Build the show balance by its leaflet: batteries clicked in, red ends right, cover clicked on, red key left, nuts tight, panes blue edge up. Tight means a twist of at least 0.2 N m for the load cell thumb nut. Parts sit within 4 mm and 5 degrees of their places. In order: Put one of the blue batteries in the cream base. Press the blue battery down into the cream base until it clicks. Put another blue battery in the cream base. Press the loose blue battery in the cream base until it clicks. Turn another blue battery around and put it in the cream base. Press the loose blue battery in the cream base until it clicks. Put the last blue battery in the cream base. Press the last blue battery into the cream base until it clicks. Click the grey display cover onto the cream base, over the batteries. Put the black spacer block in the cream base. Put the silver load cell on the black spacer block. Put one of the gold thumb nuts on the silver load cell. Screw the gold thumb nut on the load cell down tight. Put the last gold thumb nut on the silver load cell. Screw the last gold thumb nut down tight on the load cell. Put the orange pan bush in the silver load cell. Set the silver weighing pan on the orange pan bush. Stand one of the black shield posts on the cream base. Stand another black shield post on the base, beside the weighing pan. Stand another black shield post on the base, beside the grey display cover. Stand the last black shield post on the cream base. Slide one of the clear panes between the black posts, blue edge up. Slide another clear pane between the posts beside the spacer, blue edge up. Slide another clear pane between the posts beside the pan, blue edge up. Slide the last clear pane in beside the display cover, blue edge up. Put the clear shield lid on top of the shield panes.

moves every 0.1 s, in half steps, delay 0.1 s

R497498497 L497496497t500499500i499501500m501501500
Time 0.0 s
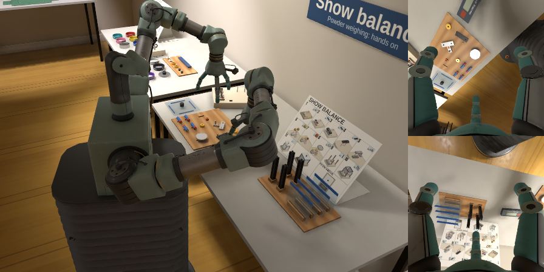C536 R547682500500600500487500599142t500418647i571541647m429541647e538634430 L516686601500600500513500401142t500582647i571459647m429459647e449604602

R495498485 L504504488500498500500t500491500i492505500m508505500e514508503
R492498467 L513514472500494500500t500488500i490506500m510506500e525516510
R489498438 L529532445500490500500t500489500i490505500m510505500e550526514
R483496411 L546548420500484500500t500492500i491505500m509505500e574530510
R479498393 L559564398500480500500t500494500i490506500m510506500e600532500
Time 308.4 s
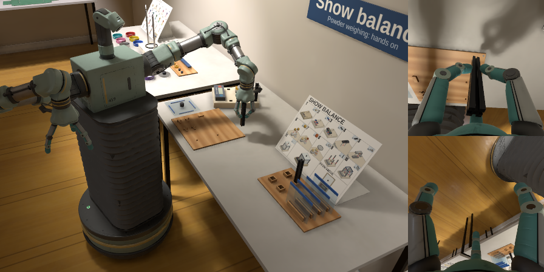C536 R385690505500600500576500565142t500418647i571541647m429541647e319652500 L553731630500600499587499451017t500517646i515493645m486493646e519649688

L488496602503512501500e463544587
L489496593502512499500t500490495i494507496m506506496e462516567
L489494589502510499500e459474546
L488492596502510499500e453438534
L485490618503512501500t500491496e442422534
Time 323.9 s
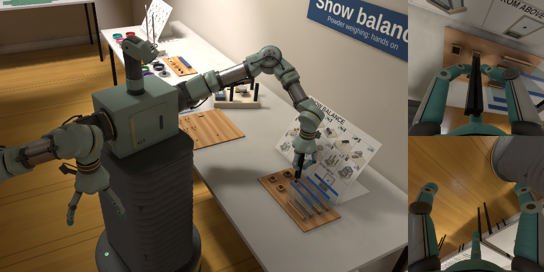C536 R430690426500600500576500565142t500418647i571541647m429541647e363652421 L605732529500600500596500470017t500517646i514492646m486492647e568638579

hold
B495501500
B487503500
Li491507495 B477505500
B468506500
B459508500
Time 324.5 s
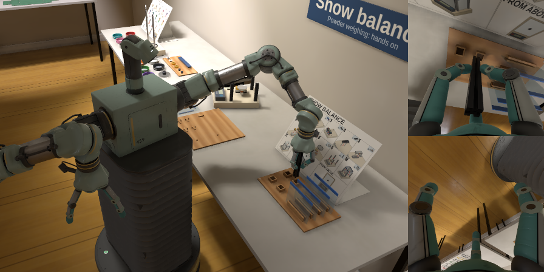C536 R427690431500600501576500565142t500418647i571541647m429541647e359652429 L601732534500600501595500470017t500517646i514492646m486492647e563638587

B452510500
B446511500
B440512500
B436513500
B433514500
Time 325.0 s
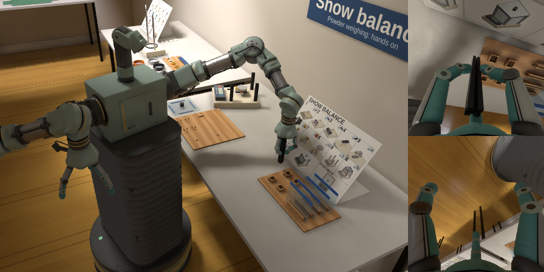C536 R413690457500600500576500565142t500418647i571541647m429541647e344652456 L587732560500600500596500470017t500517646i515492646m487492646e549638613

B431514501
B430514501
Li492508495m510508494 B432514500
B435513500
B438512500
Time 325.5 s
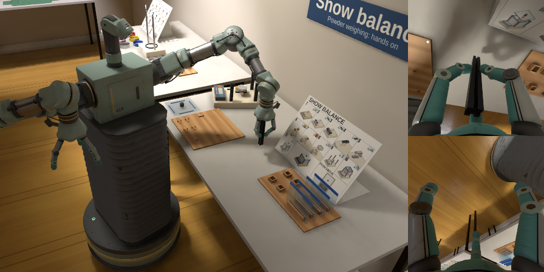C536 R395689490500600500576500565142t500418647i571541647m429541647e326652488 L569732593500600500596500471017t500517646i515492646m487493646e531638645

B443511500
B450510500
B457509500
B465508500
B474506500
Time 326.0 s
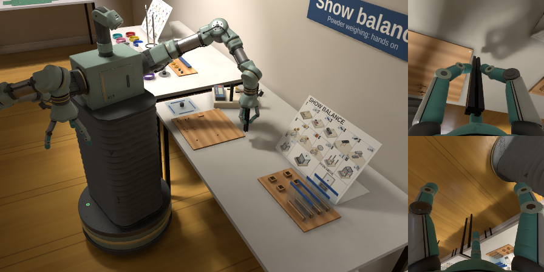C536 R381689514500600500576500565142t500418647i571541647m429541647e314652510 L555732617500600500596500471017t500518646i515493646m487493646e518638667

B483503500
hold
hold
hold
hold
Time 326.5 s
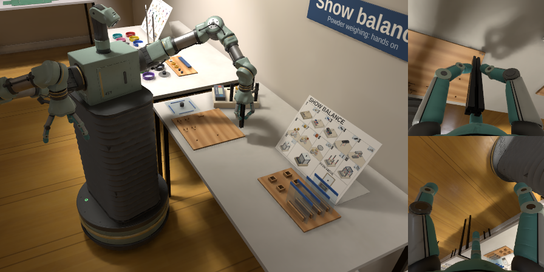C536 R378690518500600500576500565142t500418647i571541647m429541647e312652514 L553732622500600500596500471017t500518646i515493646m487493646e516638671

hold
hold
hold
hold
hold
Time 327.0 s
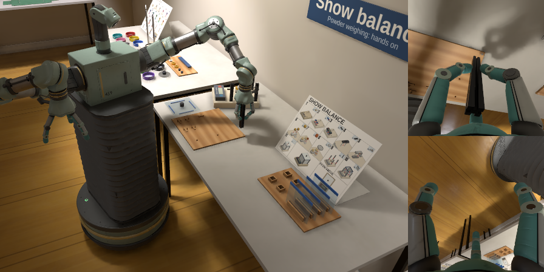C536 R378689519500600500576500565142t500418647i571541647m429541647e311652514 L552732622500600500596500471017t500518646i515493646m487493646e516638672

R498498501 L501476508
L502456523500502500500
L511444560500506500500
L519450601500510500500
L528462632500512500500
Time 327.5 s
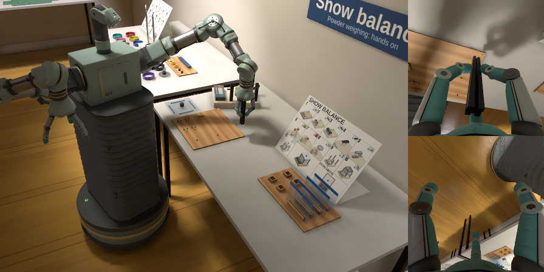C536 R378690519500600500576500565142t500418647i571541647m429541647e311652514 L554725627500600500595500469017t500518646i515493646m487493646e513635679

L532472648500514500500i491506496m509508495
L534480654502516499500
L531482657502516499500
L522480658503518501500
L514478658503518501500
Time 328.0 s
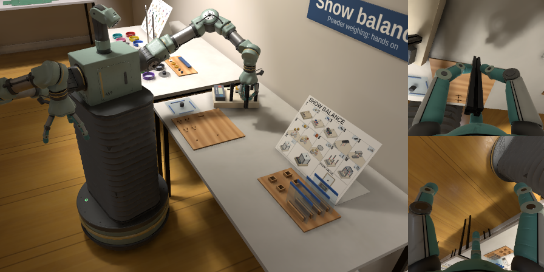C536 R378689519500600500576500565142t500418647i571541647m429541647e311652514 L561720659500600500591500459017t500518646i515492646m486494646e507638702

L502478661503518501500
L490478661502518499500
L474476658502518499500
L460476655502520499500
L446474651504520501500
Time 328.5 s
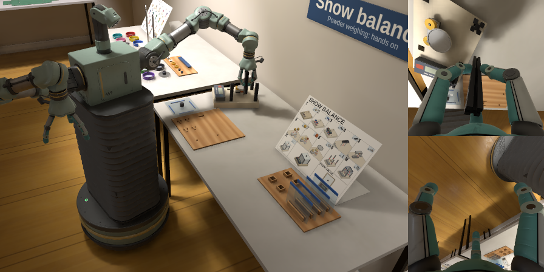C536 R378689519500600500576500565142t500418647i571541647m429541647e311652514 L560716693500600500584500446017t500518646i515492646m486494646e495637719

L436476646504520501500
L435486634503518501500i492508495m509506495
L441500615503516501500
L456518584503512501500
L471532555
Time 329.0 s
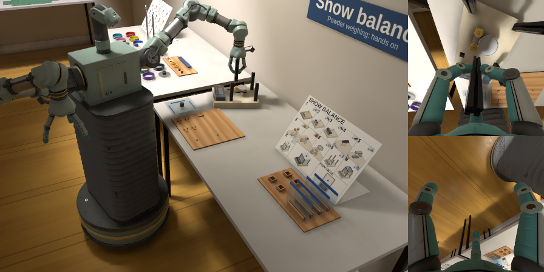C536 R378689519500600500576500565142t500418647i571541647m429541647e312652514 L548714721500600501576501435017t500518646i515493646m486493646e481633729

L483542529500504500500
L489548517500502500500
L493552509
L495552504
L498548501
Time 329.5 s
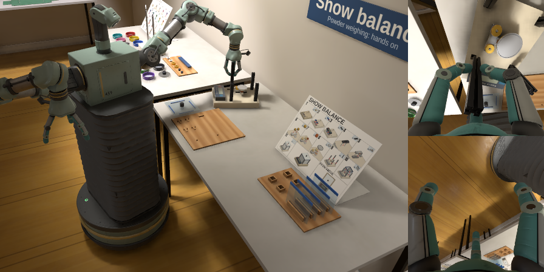C536 R378689519500600500576500565142t500418647i571541647m429541647e312652514 L545725727500600501574501433017t500518646i515493646m486493646e481638732

L497542499
L498526501
hold
hold
hold
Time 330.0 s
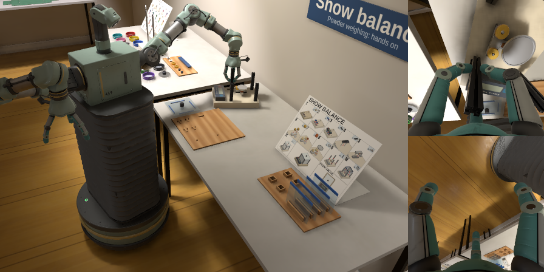C536 R378689519500600500576500565142t500418647i571541647m429541647e312652514 L545732727500600501574501433017t500518646i515493646m486493646e483641732

hold
hold
L497496499
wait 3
L488496502
L482496502
L476496504503498501500
L478496504
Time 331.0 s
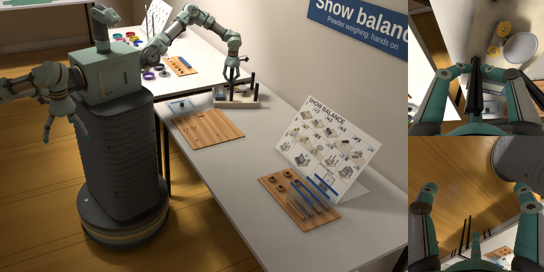C536 R378689519500600500576500565142t500418647i571541647m429541647e312652514 L543732727500600502575502434017t500518646i515493646m486493646e481640733

L484496504
hold
L496502501
L498508501
L498512501
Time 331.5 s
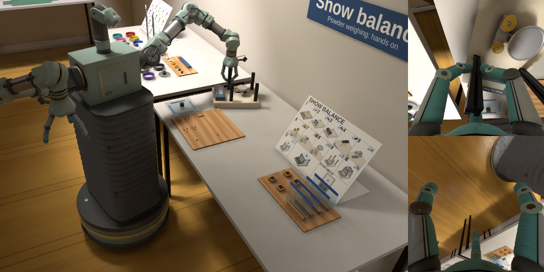C536 R378689519500600500576500565142t500418647i571541647m429541647e312652514 L541733728499600503575502434017t500518646i515493646m486493646e481639733

L498512501
hold
hold
L497498499
hold
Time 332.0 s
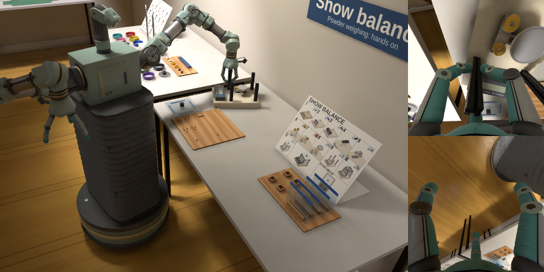C536 R378689519500600500576500565142t500418647i571541647m429541647e312652514 L541735728499600503575502434017t500518646i515493646m486493646e481640733

hold
hold
L498508501t501490496m508507495
L498516501
L498520501
L498516501
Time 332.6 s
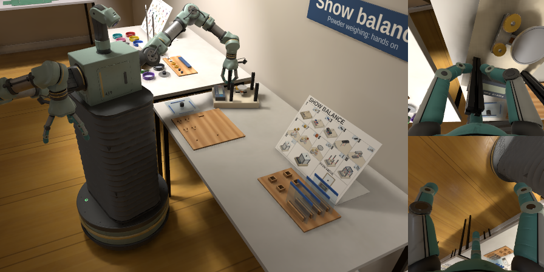C536 R378689519500600500576500565142t500418647i571541647m429541647e312652514 L541737728499600503575502434017t500518647i515493646m486494646e482642733

L496508501
hold
hold
hold
Lt501492497i494505497m506505497
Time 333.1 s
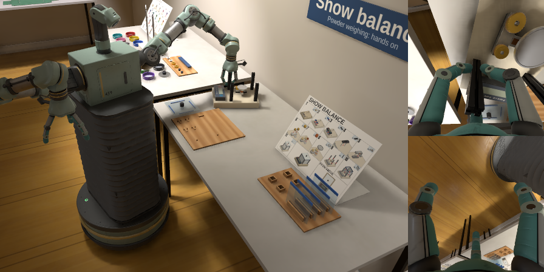C536 R378689519500600500576500565142t500418647i571541647m429541647e312652514 L541739728499600503575502434018t500518647i515493647m486493647e483642733

Lt500497499i498502499m502502499
Lt500501500i501500500m499500500
Lt500502500i502499500m498499500
Lt500503500i503498500m497498500
Lt500504500i504498500m496498500
Lt500506500i506496500m493495500
hold
Lt500502500i503497500
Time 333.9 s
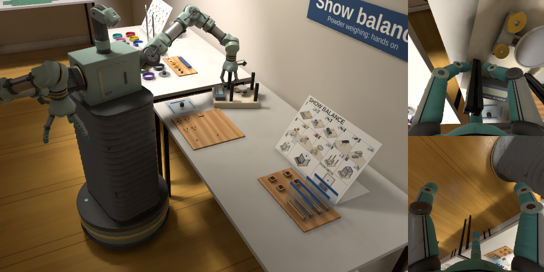C536 R378689519500600500576500565142t500418647i571541647m429541647e312652514 L541739728499600503575502434031t500525647i521490647m480490647e483642733

hold
L498494501
L498476501m500499500
L498456501e487484500
L498434501e481474500
